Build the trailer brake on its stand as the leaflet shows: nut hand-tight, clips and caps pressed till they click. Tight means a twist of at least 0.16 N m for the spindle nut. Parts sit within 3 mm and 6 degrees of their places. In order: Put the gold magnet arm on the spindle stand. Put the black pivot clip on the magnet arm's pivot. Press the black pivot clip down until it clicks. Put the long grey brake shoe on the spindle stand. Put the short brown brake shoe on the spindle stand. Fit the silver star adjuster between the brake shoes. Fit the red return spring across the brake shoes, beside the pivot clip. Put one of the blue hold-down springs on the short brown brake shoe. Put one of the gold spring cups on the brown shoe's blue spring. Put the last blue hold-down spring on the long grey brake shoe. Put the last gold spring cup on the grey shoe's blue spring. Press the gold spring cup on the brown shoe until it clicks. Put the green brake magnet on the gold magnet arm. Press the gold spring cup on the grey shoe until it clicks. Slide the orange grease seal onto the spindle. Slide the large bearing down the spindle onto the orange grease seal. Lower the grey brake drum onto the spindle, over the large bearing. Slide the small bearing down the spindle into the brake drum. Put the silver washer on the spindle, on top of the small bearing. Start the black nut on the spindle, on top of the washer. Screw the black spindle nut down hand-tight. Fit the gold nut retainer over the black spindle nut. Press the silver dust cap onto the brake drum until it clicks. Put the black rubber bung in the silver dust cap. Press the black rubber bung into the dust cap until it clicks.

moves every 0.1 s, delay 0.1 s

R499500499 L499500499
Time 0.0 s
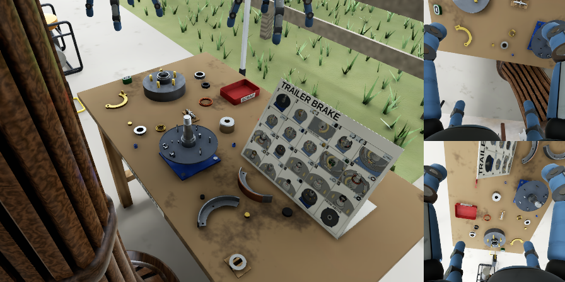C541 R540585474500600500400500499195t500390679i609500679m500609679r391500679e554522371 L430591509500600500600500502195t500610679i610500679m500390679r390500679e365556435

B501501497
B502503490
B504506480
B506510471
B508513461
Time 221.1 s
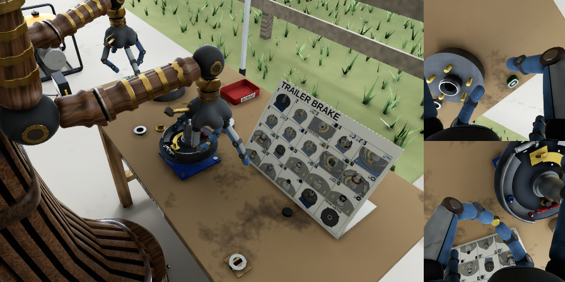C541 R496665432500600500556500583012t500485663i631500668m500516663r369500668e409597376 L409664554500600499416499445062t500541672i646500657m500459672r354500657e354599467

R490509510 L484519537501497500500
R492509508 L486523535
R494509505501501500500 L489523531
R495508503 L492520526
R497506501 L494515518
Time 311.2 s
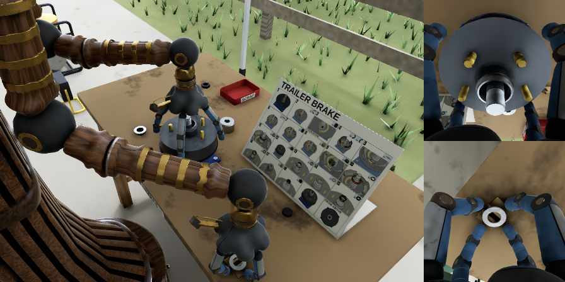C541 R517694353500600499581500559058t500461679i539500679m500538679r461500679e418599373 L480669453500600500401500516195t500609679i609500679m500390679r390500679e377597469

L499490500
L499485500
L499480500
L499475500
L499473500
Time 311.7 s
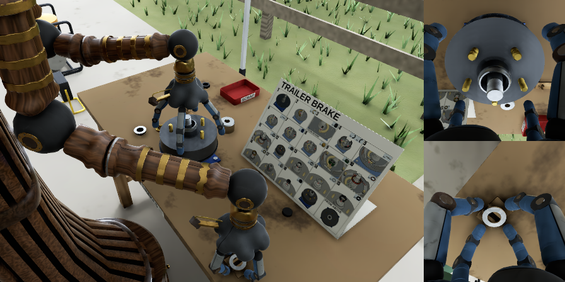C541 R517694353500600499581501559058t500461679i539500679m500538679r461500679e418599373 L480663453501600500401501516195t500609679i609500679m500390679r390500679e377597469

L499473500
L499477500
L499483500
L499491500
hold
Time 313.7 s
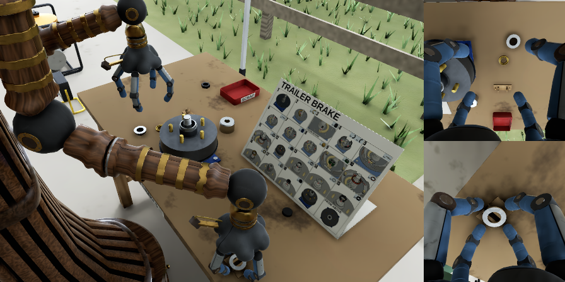C541 R517694353500600499581500559058t500461679i539500679m500538679r461500679e418599373 L442651479501600499401501516129t500579679i568500679m500431679r430500679e342598459

L478538515t500490500i488500500m500512500r512500500
L481540512t500488500i488500500m500512500r512500500
L486542509t500488500i488500500m500512500r513500500
L491543506t500488500i488500500m500512500r513500500
L495539503t500488500i495500500m500511500r512500500
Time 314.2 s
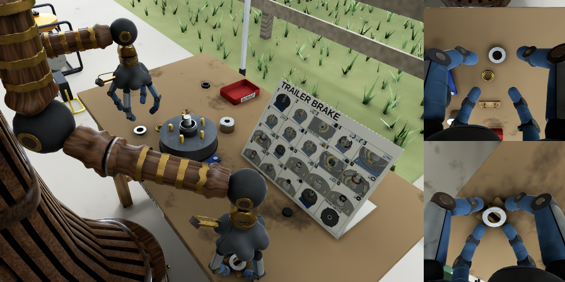C541 R517694353500600499581500559058t500461679i539500679m500538679r461500679e418599373 L432672487500600499401500516093t500562679i550500679m500449679r448500679e333596456

L497534500t500488500i495500500m500505500r506500500
L499524499t500488500i496500500m500504500r505500500
L500515499t500498499i498500499r503500499
L500507499t500494498i488500496m500513496r512500496
Lt500498500i499500500m500501500r501500500
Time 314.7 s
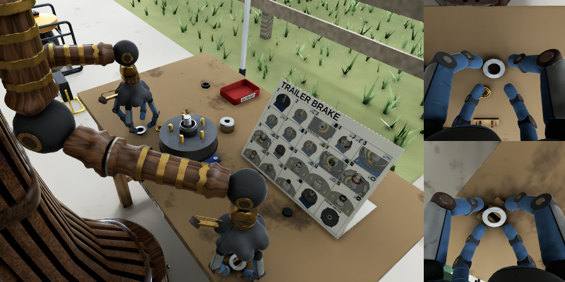C541 R517694353500600499581500559058t500461679i539500679m500538679r461500679e418599373 L431688488500600500401500516066t500545679i541500679m500459679r460500679e334596457

L499501500t500497501r498500501
Lt500498501
Lt500496499i494500498m500506498r506500498
Lt500488496i482500493m500518493r518500493
L499502500t500499500i502500500m500498500r498500500
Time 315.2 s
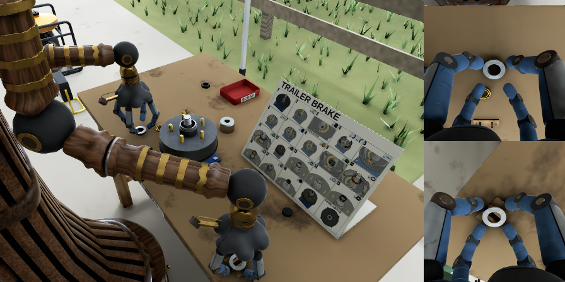C541 R517694353500600499581500559058t500461679i539500679m500538679r461500679e418599373 L431688488501600500401501516059t500541679i538500678m500462678r462500678e334596456

L500504500i508500503
L500506499m500489504
L501506499t500502501r495500502
L500506500
L499506500
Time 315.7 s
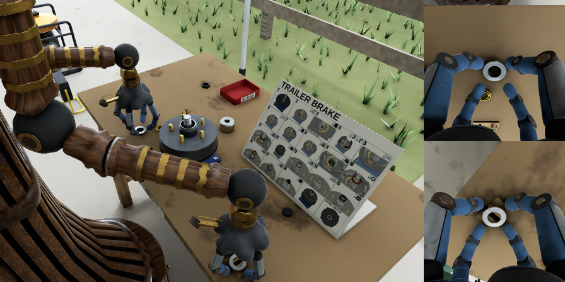C541 R517694353500600499581500559058t500461679i539500679m500538679r461500679e418599373 L431690488500600500401500516059t500540679i539500679m500461679r461500678e335596457

L499507500
L499507500
L499506500
L499505499
L500504499
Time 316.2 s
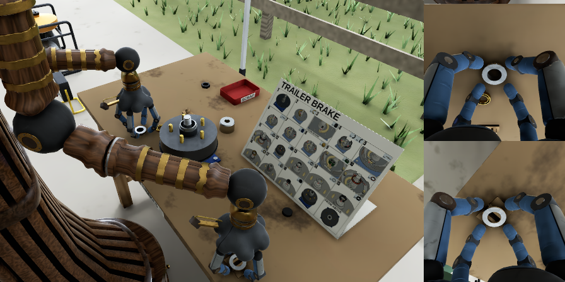C541 R517694353500600499581500559058t500461679i539500679m500538679r461500679e418599373 L431693488500600500401500516060t500540679i539500679m500461679r460500679e335596457

L500503500
hold
L499501500
hold
Lt500499500i499500500m500501500r502500500
Lt500495500i495500500m500505500r506500500
hold
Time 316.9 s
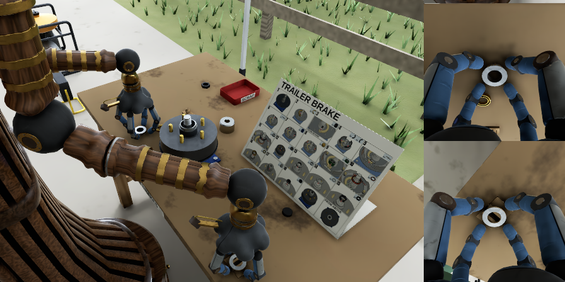C541 R517694353500600499581500559058t500461679i539500679m500538679r461500679e418599373 L431694488501600500401501516059t500540679i539500679m500461679r460500679e335597457

Lt500495500i495500500m500505500r506500500
Lt500495500i495500500m500505500r506500500
Lt500495500i495500500m500505500r506500500
Lt500495500i494500500m500505500r506500500
Lt500500499i499500500m500502500r501500500
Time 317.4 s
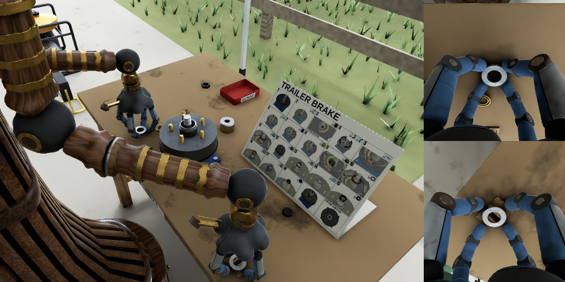C541 R517694353500600499581500559058t500461679i539500679m500538679r461500679e418599373 L431694488501600500401501516044t500532679i532500679m500468679r469500680e335597457

Lt500496498i494500497m500505498r507500497
Lt500492496i488500494m500511494r512500493
Lt500489495i484500492m500515492r517500491
Lm500514493r516500492
Lt500490496r515500493
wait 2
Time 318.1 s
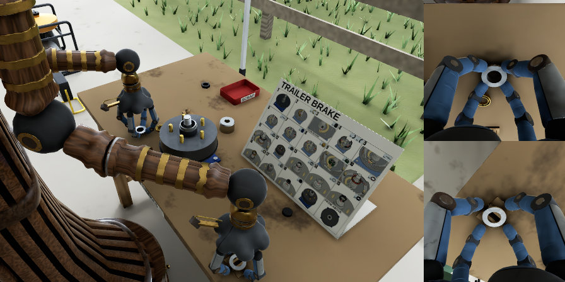C541 R517694353500600499581500559058t500461679i539500679m500538679r461500679e418599373 L431694488501600500401501516040t500530678i531500679m501470678r471500678e335597457

hold
L499495500
L499488500
L500478499
L501469499
L504463497
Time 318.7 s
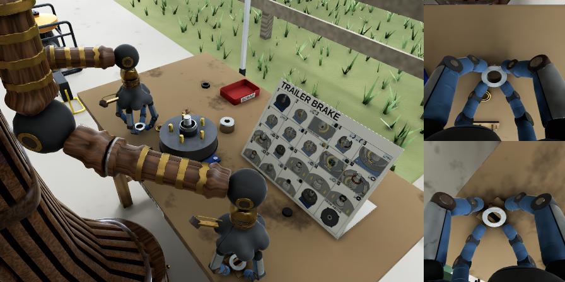C541 R517694353500600499581500559058t500461679i539500679m500538679r461500679e418599373 L431689488501600500401501516040t500530678i531500679m501470678r471500678e334596457

L508460495
L513460491
L518462488
L523464486m499513495r514501494
L525465484
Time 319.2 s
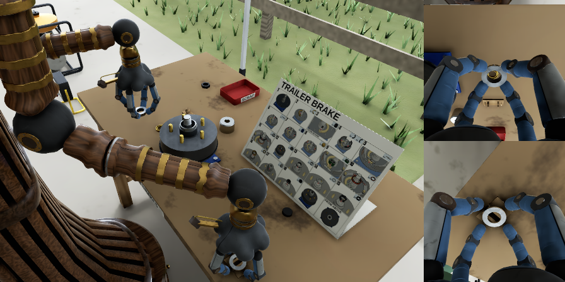C541 R517694353500600499581500559058t500461679i539500679m500538679r461500679e418599373 L437667484501600500401501516040t500530678i531500679m501470678r471500678e335597457

L526465483
L525466482
L527470481
L529475480
L532482478
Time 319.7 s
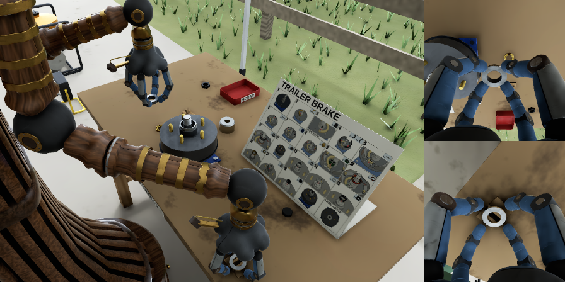C541 R517694353500600499581500559058t500461679i539500679m500538679r461500679e418599373 L451648474501600500401501516040t500530678i530500678m500470678r470500679e349599462

L534489476
L536495475
L537499474
L534501477
L528500480
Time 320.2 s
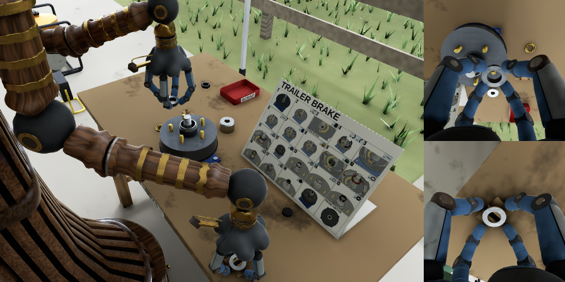C541 R517694353500600499581501559058t500461679i539500679m500538679r461500679e418599373 L470642460500600501401500516040t500530678i530500678m500470678r470500679e370598468

L520500486
L512500491
L505500496
hold
hold
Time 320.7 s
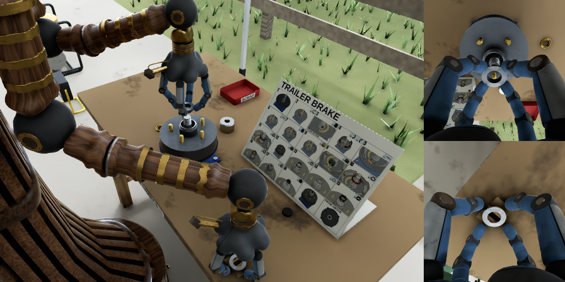C541 R517694353500600499581501559058t500461679i539500679m500538679r461500679e418599373 L480642453500600500401500516040t500530678i530500678m500470678r470500679e381597469

hold
hold
hold
L498501501
hold
hold
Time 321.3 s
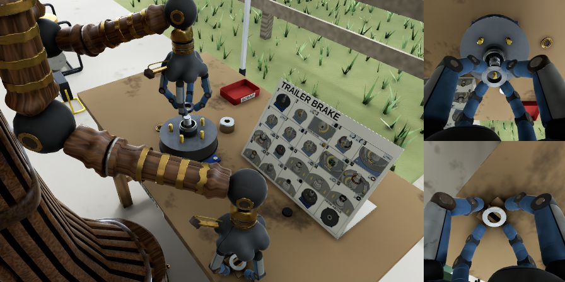C541 R517694353500600499581501559058t500461679i539500679m500538679r461500679e418599373 L480642453500600500401500516040t500530678i530500678m500470678r470500679e380597469

hold
L499501500
L499504500
L499506500
L498506500
L498505500
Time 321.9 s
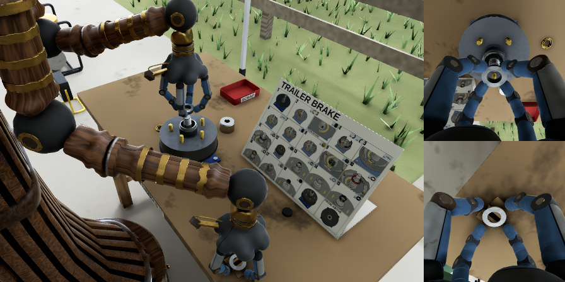C541 R517694353500600499581501559058t500461679i539500679m500538679r461500679e418599373 L480644453500600500401500516040t500530678i530500678m500470678r470500679e380597469

L499506500
L499506500
L499506500
L498505500
L498505500
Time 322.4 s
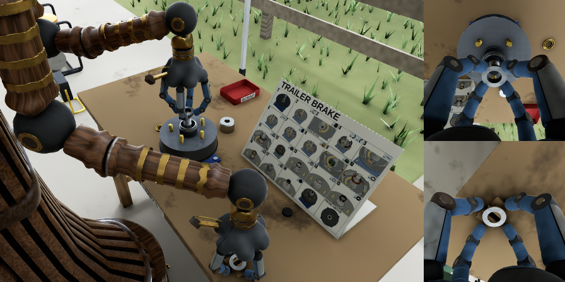C541 R517694353500600499581501559058t500461679i539500679m500538679r461500679e418599373 L480647453500600500401500516040t500530678i530500678m500470678r470500679e379597469

L499506500
L499506500
L499506500
L499506500
L499506500
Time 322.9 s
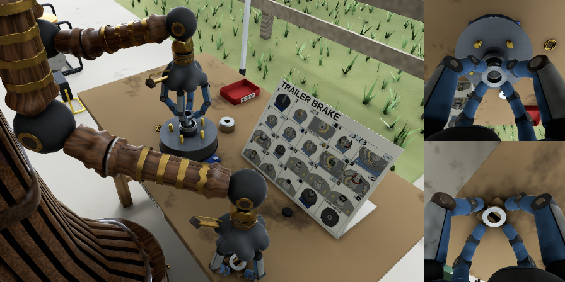C541 R517694353500600499581501559058t500461679i539500679m500538679r461500679e418599373 L480650454500600500401500516040t500530678i530500678m500470678r470500679e378597469

L499506500
L499506500
L498505500i486501494m500513494
L498505499
L499506499
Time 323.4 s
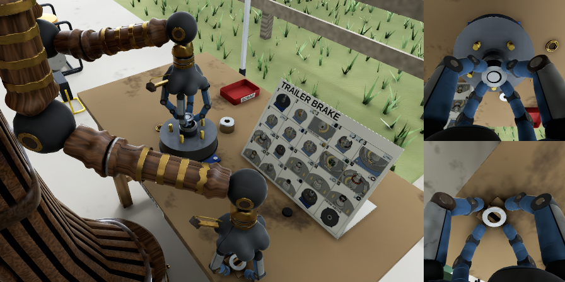C541 R517694353500600499581501559058t500461679i539500679m500538679r461500679e418599373 L480653454500600500401500516040t500530678i530500678m500470678r471500679e378597469

L499506500
L499505500
L499504500
L499503500
L498503500
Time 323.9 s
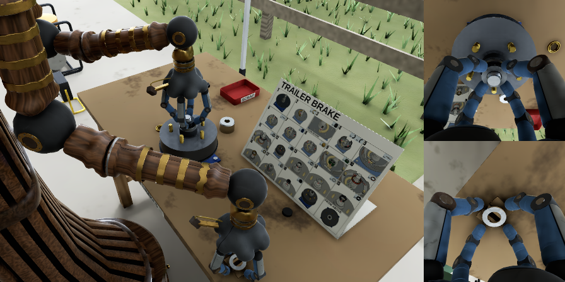C541 R517694353500600499581501559058t500461679i539500679m500538679r461500679e418599373 L480656453500600500401500516040t500530679i530500679m500470678r471500679e378597469

L498504500
L499504500
L499504500
L499503500
L498503500
